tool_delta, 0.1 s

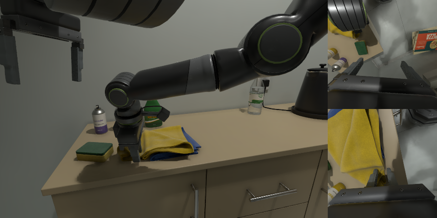R -90 260 418, 1 96 28, -3 28 -96, 26. L -226 20 323, -15 99 -4, -37 -9 -92, 110. Camera 286, -1 29 96, 100 4 0

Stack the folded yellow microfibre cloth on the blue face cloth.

R499499500507502506508 L500500500500500500500
